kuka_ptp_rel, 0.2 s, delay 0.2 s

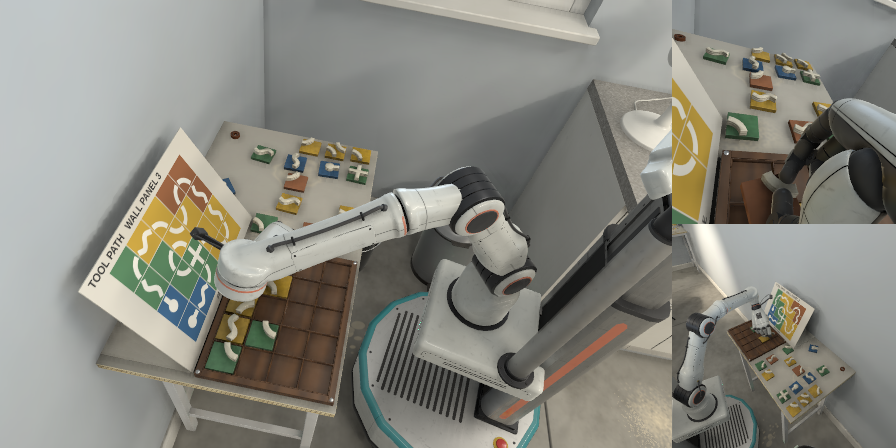R joints -40 30 75 -80 127 105, 586 230 55, 25 -13 -96, -24 -97 7, 0, tips 24 52 154, 26 80 157, 9 64 89, -14 60 80, -31 60 72. Torso joints 281. Base. Camera 312 756 930, 14 -62 -77, -93 -35 11

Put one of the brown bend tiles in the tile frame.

PTP_REL {A1 0.14, A2 1.59, A3 -2.29, A4 -0.72, A5 2.41, A6 -0.32}
